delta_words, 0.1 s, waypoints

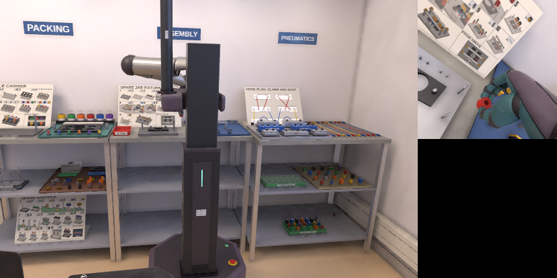R -163 351 1955, 0 100 0, -18 0 98, 15, tips 15 31 124, 23 61 125, 6 61 125, -10 43 56, -22 42 51. Base. Camera 472, 1 25 97, 100 -3 0

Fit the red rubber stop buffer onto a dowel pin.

R left 77 down 10 near 17 ccw 3 close 15t500516495i499491497m500492497r500499500l501500500 B501500501
